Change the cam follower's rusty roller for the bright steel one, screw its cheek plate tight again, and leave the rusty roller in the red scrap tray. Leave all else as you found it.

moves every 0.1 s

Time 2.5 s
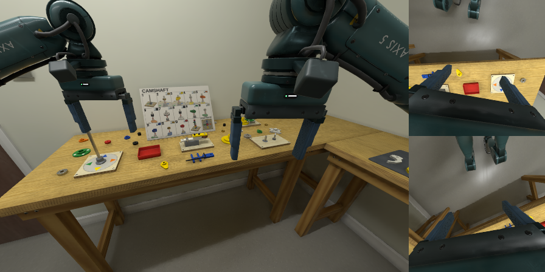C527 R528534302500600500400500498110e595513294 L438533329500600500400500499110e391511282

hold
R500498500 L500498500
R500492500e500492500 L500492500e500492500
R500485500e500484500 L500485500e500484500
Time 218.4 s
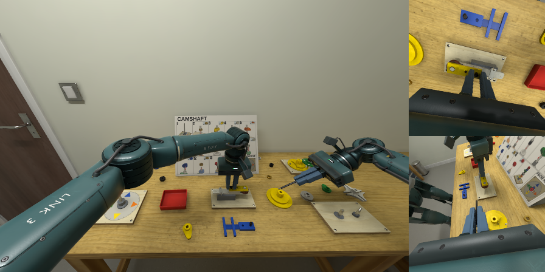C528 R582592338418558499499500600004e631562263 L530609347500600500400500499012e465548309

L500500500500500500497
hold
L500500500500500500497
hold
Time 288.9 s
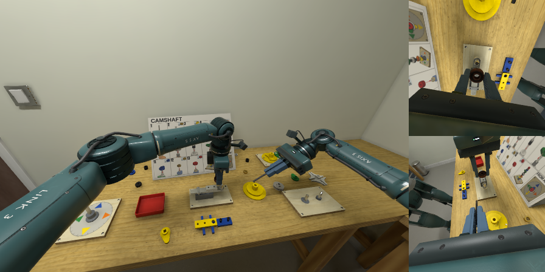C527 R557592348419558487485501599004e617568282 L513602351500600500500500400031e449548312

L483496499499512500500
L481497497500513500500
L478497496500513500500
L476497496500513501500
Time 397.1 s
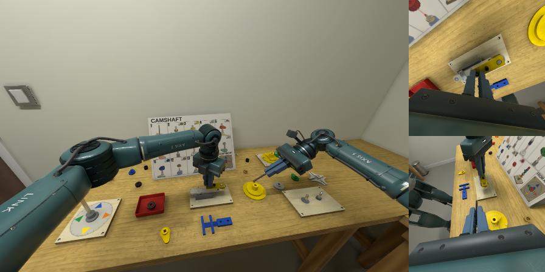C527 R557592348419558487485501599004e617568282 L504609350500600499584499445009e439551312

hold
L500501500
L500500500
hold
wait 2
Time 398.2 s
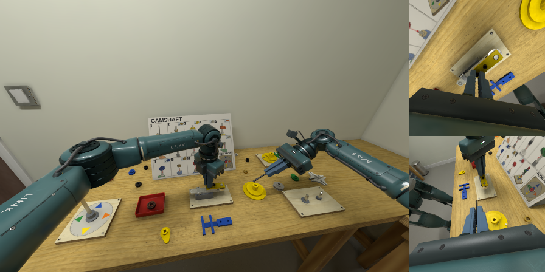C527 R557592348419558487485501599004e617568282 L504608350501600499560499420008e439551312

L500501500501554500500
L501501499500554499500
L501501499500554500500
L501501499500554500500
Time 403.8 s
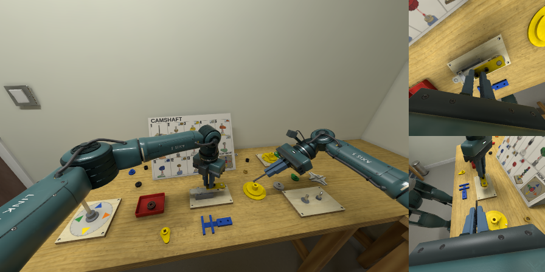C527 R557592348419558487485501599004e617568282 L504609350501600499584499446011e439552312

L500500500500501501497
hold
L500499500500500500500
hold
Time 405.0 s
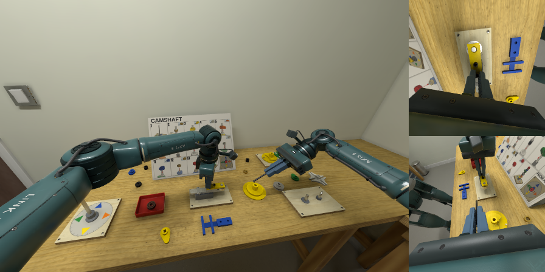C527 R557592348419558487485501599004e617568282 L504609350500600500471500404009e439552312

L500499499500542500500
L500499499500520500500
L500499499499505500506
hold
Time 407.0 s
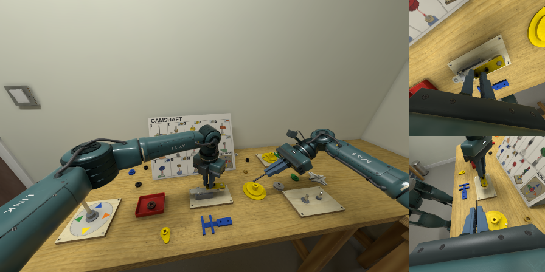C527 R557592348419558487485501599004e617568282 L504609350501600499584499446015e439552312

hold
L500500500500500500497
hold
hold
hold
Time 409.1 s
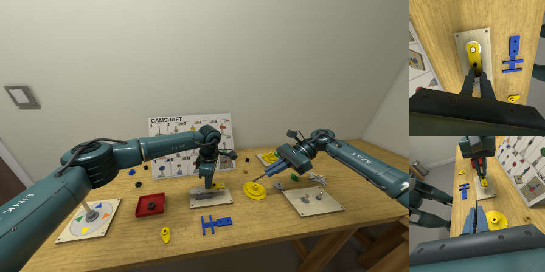C527 R557592348419558487485501599004e617568282 L504609350500600499488499401015e439552312

L501501500500445500500
L500501500500446500500
L500500500500446500500
L500499500500449500500
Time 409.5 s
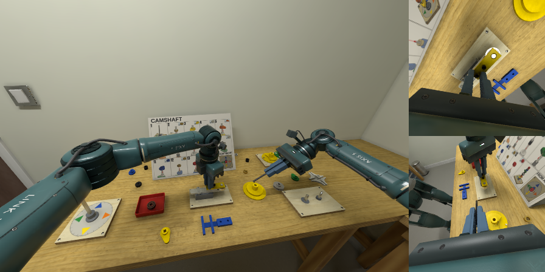C527 R557592348419558487485501599004e617568282 L504609350501600500565499424015e439552312

L500500499499468500500
hold
L500500500
hold
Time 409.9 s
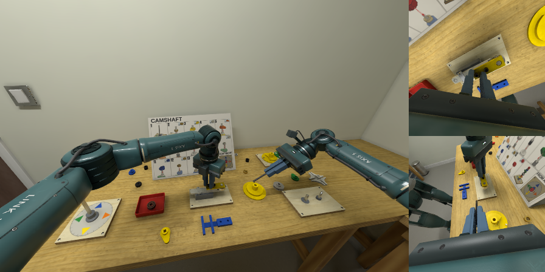C527 R557592348419558487485501599004e617568282 L504609350501600499584499445015e439553312

L500500500500500501496
hold
hold
L500500500500500499497
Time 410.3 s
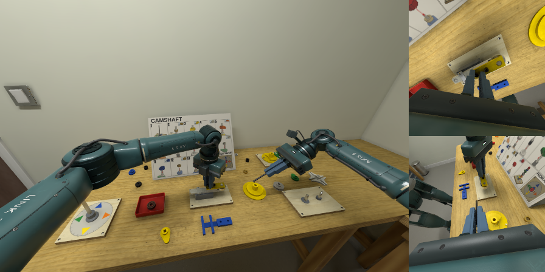C527 R557592348419558487485501599004e617568282 L504609350500600499584499446010e440552312

hold
hold
L501500500500513500500
L501500500501535500497
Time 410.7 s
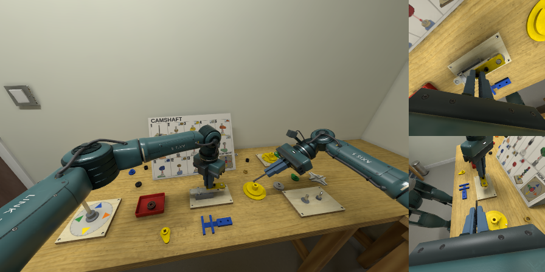C527 R557592348419558487485501599004e617568282 L504609350501600499574499433009e439552312

L501499500501550500500
L501499500500554500500
L501499499500554500500
L501499499500555499500
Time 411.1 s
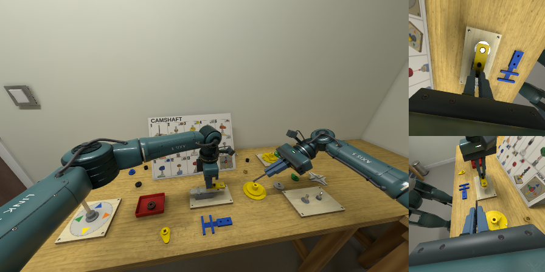C527 R557592348419558487485501599004e617568282 L504609350500600500502500400009e439552312

L501499499500554499500
L501499499500554500500
L501499499500543500500
L501499499499521500500
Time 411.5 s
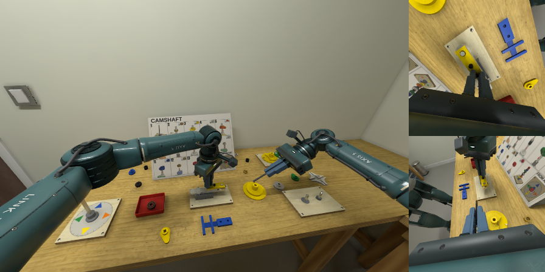C527 R557592348419558487485501599004e617568282 L504610350500600500438500421009e439552312

L501499499499505499506
hold
L499499500500499500500
L499500501
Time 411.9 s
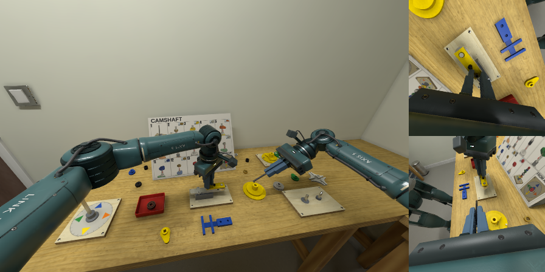C527 R557592348419558487485501599004e617568282 L504609350500600499437499422015e439552312

L499500501500487500500
L500500500500465500500
L500500500500450500500
L500500500500447501500
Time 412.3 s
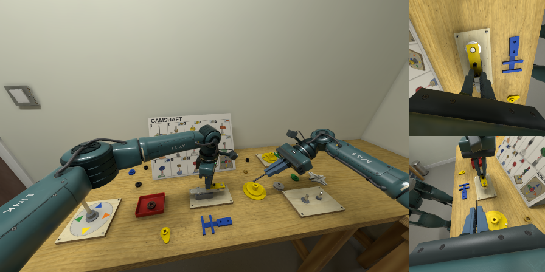C527 R557592348419558487485501599004e617568282 L504609350500600499488499401015e439552312

L500500500500446501500
L500500500500445500500
L500500500500446500500
L500500500500446500500
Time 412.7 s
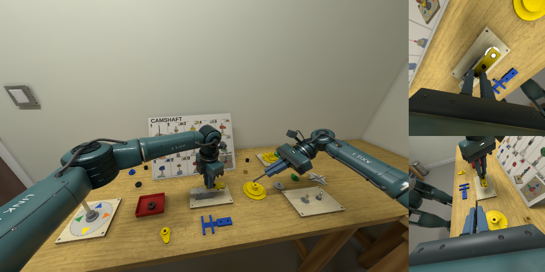C527 R557592348419558487485501599004e617568282 L504609350500600499565499424015e439552312

L501500500500458500500
L500501500500480500500
hold
L500500500
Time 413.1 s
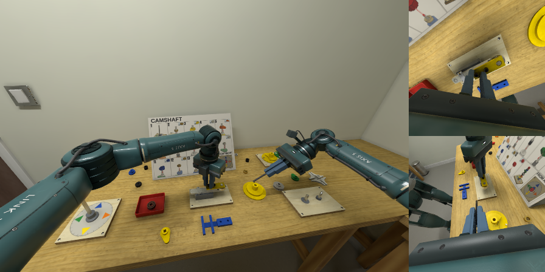C527 R557592348419558487485501599004e617568282 L504609350501600499584499445015e439552312

L500500500500500500496
hold
L500500500500500500497
hold
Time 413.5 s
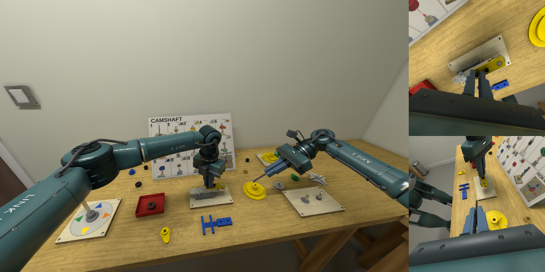C527 R557592348419558487485501599004e617568282 L504609350500600500584499446009e439552312

L501500500500501500497
hold
L501500500500504500500
L501500500500523500500
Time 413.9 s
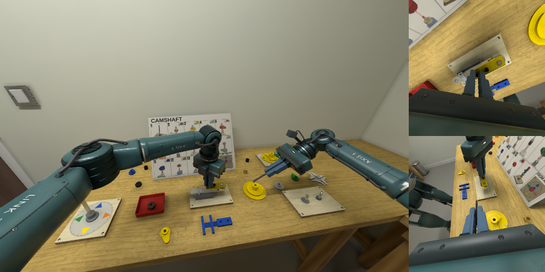C527 R557592348419558487485501599004e617568282 L504609350500600499580500440009e439552312

L500499500500544500500
L500499500500553499500
L500499500500554499500
L500499500500555500500
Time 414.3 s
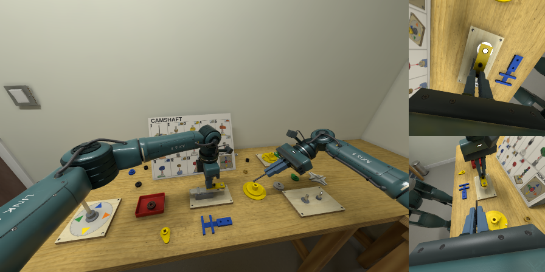C527 R557592348419558487485501599004e617568282 L504609350500600499512499401009e439552312

L500499500500554500500
L500499500500554500500
L500499500500551499500
L500499500500531500500
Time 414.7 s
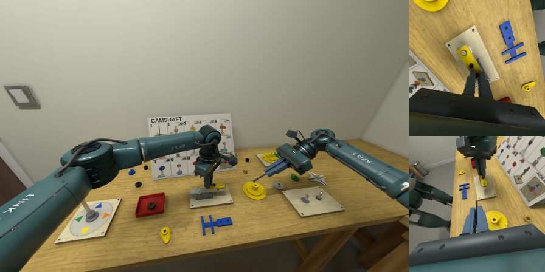C527 R557592348419558487485501599004e617568282 L504609350500600499441499420009e439552312

L500499500500511500506
hold
hold
hold
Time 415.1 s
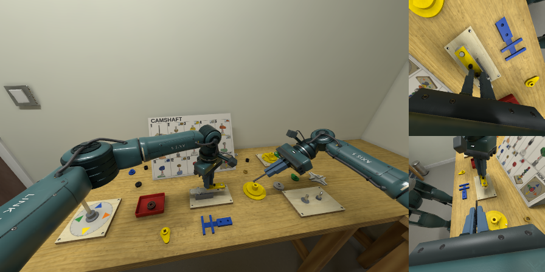C527 R557592348419558487485501599004e617568282 L504609350500600499437499422015e439552312

L500501500500496500500
L500501500500477500500
L500500500500456500500
L500500500500447500500
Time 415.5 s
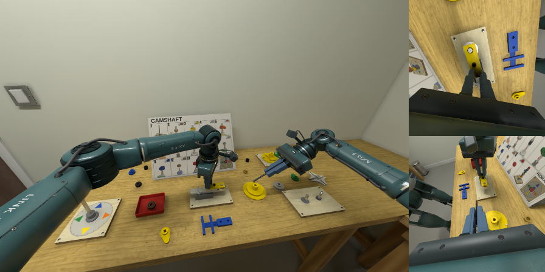C527 R557592348419558487485501599004e617568282 L504609350500600499478499403015e439552312

L500500500500445500500
L500501500500446500500
L500500500500446500500
L500500500499446500500
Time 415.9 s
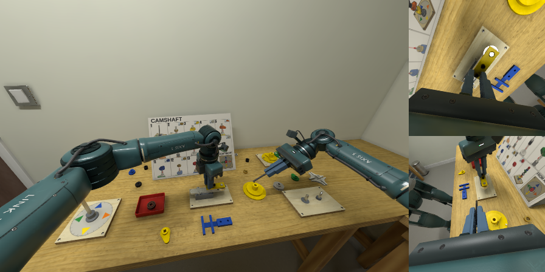C527 R557592348419558487485501599004e617568282 L504609350501600500557499418015e439552312

L499500500499449500500
L500501499500469501500
L501500499500490501500
L501500500500499500500
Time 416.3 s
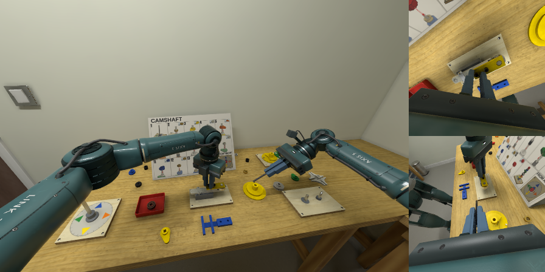C527 R557592348419558487485501599004e617568282 L504609350500600499584499445015e439553312

hold
hold
L500500500500500500496
hold
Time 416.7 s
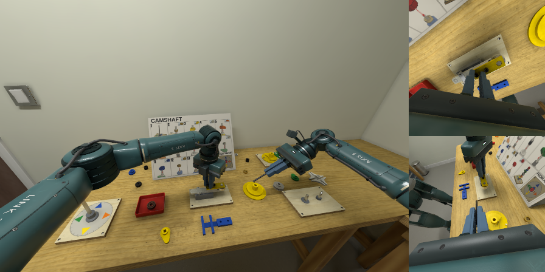C527 R557592348419558487485501599004e617568282 L504610350501600499584499445011e439553312

L500500500500500500497
hold
L500500499500500500497
hold
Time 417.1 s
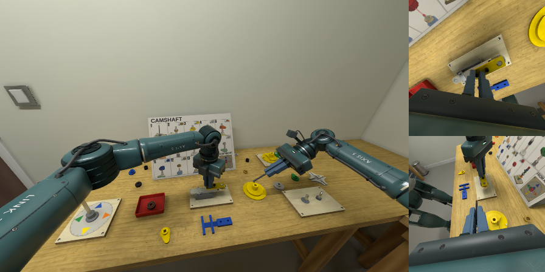C527 R557592348419558487485501599004e617568282 L504610350501600499584499445009e439553312

hold
hold
L500500500500523500500
L500500500500547500500
L500500500500554500500
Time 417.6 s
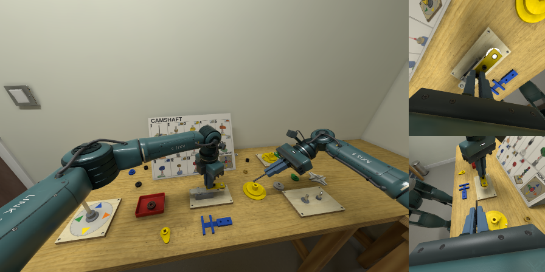C527 R557592348419558487485501599004e617568282 L504610350500600499552499414009e439552312

L500500499500554500500
L500500499500555500500
L500500499500555499500
L500499499500555499500
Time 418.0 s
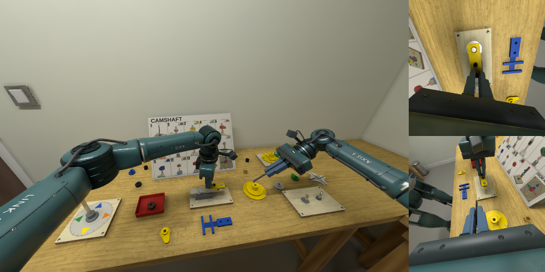C527 R557592348419558487485501599004e617568282 L504610350500600499471500404009e439552312

L500499499500550500500
L500499500500531500500
L500499500500511500506
hold
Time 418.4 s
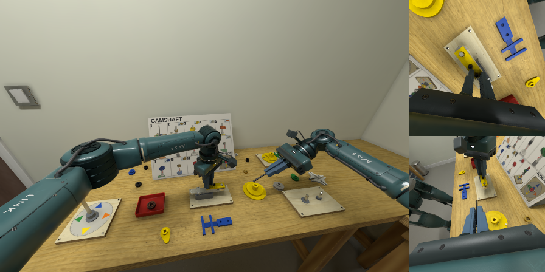C527 R557592348419558487485501599004e617568282 L504609350500600500437500422015e439552312

hold
hold
L500500500500496500500
L499500500500477500500
L499501500500457500500
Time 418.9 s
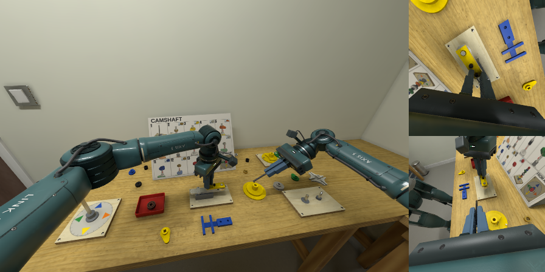C527 R557592348419558487485501599004e617568282 L504609350500600500450500413015e439552312

L500501500499448500500
L500500500499446500500
L500499500500445501500
L500500500500445501500
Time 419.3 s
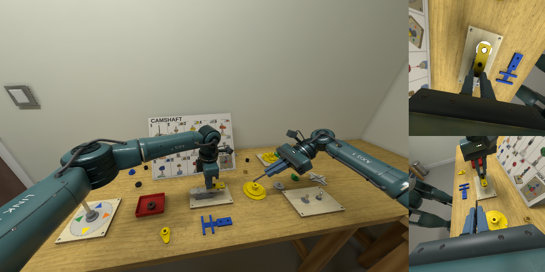C527 R557592348419558487485501599004e617568282 L504609350500600499529499404015e439552312

L501500500500445500500
L500500500500450500500
L500500500500470500500
L500500500500490500500
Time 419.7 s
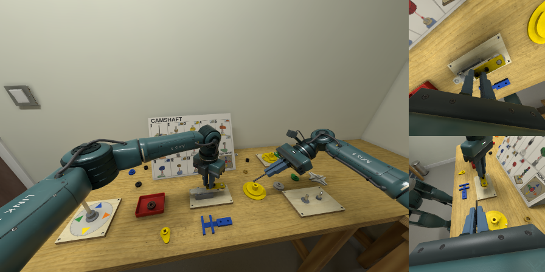C527 R557592348419558487485501599004e617568282 L504609350501600499583499444015e439553312

L500500500500498500500
hold
hold
L500500500500500500496
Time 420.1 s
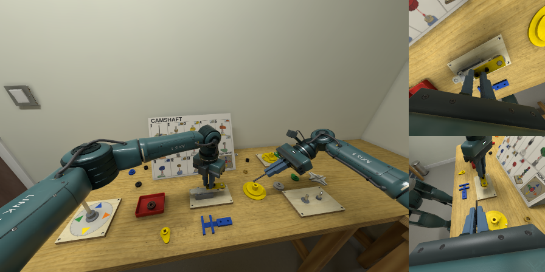C527 R557592348419558487485501599004e617568282 L504609350501600499584499445015e439553312

hold
L500500500500500500497
hold
L500500500500504500500
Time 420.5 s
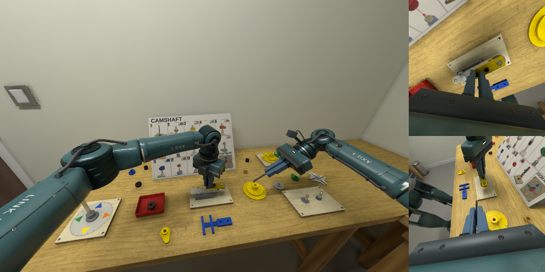C527 R557592348419558487485501599004e617568282 L504609350501600499583499445009e439553312

L500500500500524500500
L500500500500544500497
L500500500500553500500
L500500500500555500500
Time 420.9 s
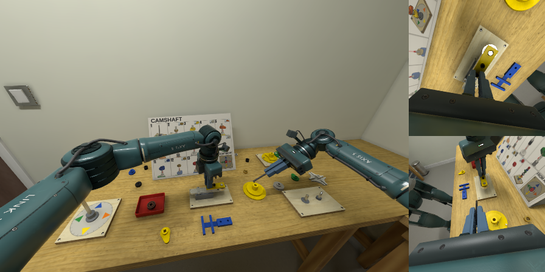C527 R557592348419558487485501599004e617568282 L504609350500600499533499406008e439552312

L500500500500555500500
L500500500500555499500
L500500500500554499500
L500500499500550500500
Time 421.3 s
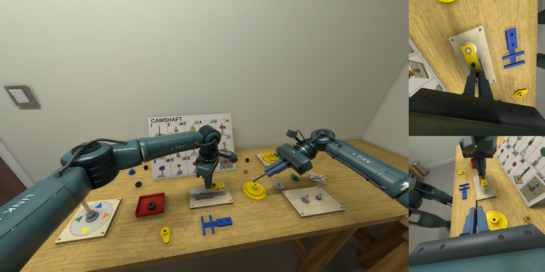C527 R557592348419558487485501599004e617568282 L504609350500600499453499412008e439552312

L500500499500531500500
L500500499500511500507
hold
L500500500
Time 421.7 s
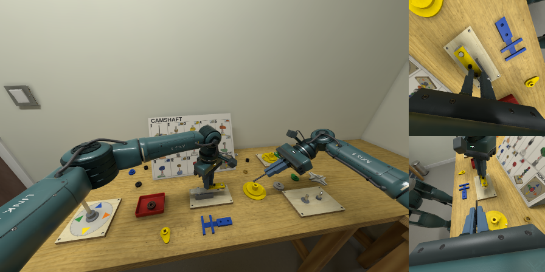C527 R557592348419558487485501599004e617568282 L504609350500600499437499422015e439552312

hold
L500500500500496500500
L500500500500477500500
L500500500500456500500
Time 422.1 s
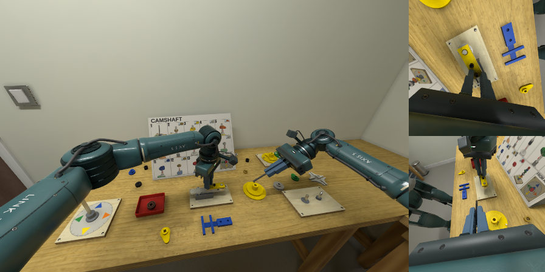C527 R557592348419558487485501599004e617568282 L504610350500600499458499409015e439552312

L500500500500447500500
L500500500500445500500
L500500500500446500500
L500500500500446500500
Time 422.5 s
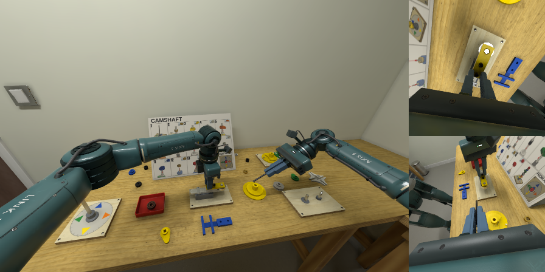C527 R557592348419558487485501599004e617568282 L504609350501600499538499408015e439552312

L500500500500446500500
L500499500500449500500
L500499500500468500500
L500500500500489500500
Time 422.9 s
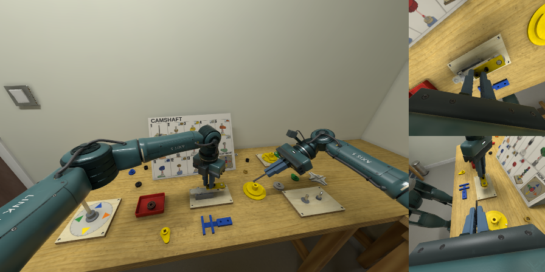C527 R557592348419558487485501599004e617568282 L504609350501600500584499445015e439553312

hold
hold
L500500500500500500496
hold
L500500500500500500497
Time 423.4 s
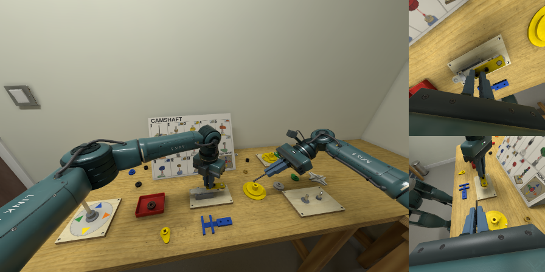C527 R557592348419558487485501599004e617568282 L504609350501600500584499446011e439553312

hold
L500500499500501500497
hold
L500500499499504500500
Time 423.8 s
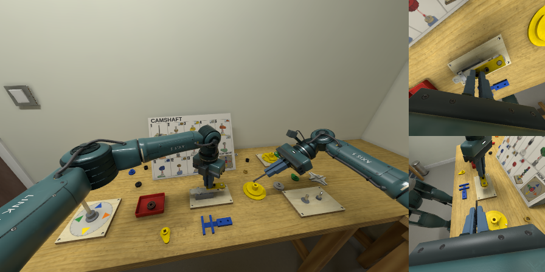C527 R557592348419558487485501599004e617568282 L504609350501600500584499445009e439553312

L500500499499523500500
L500500499500543500500
L500500500500552500500
L500500500500555500500
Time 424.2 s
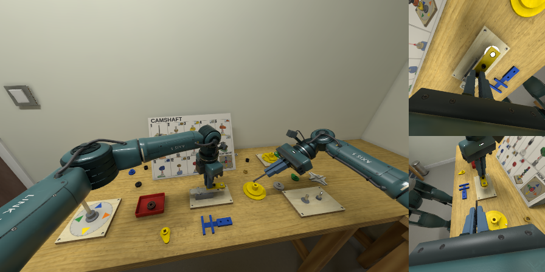C527 R557592348419558487485501599004e617568282 L504609350500600499543499410009e439552312

L500500500500555500500
L500500500500555500500
L500501500500555499500
L500501500500550499500
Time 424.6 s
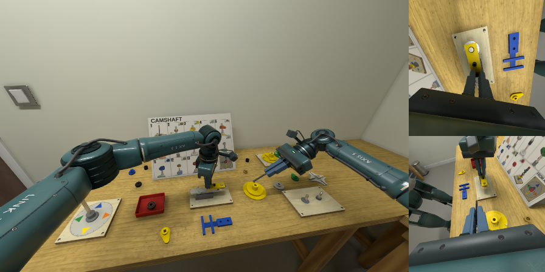C527 R557592348419558487485501599004e617568282 L504609350500600499461499408009e439552312

L500501500500531500500
L500501500500511500506
hold
L500500500
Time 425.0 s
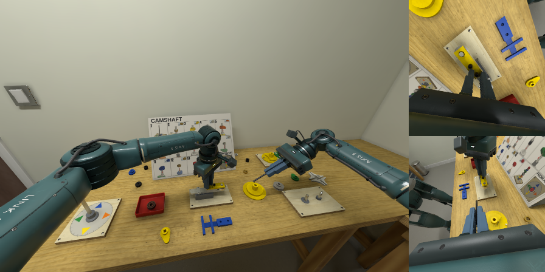C527 R557592348419558487485501599004e617568282 L504610350500600499437500423015e439552312

hold
L500499500500496500500
L500500500500476501500
L500500500500456501500
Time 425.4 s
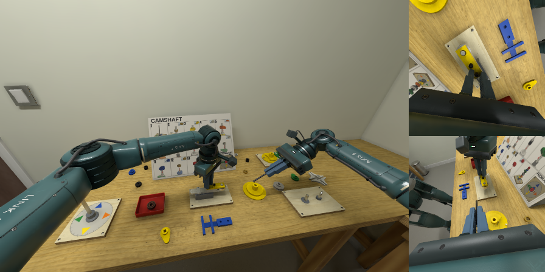C527 R557592348419558487485501599004e617568282 L504610350500600499450499414015e439552312

L500500500500447500500
L500500499500445500500
L500500499500445500500
L501500500500445500500
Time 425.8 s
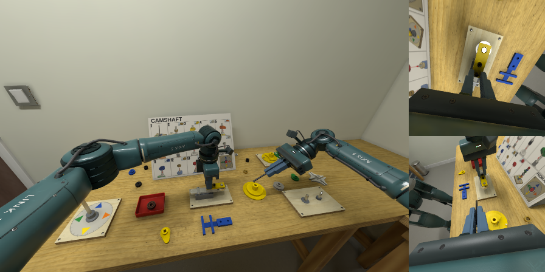C527 R557592348419558487485501599004e617568282 L504609350500600499529499404015e439553312

L500500501500446500500
L500500500500449500500
L500500500500469500500
L500501500500490500500
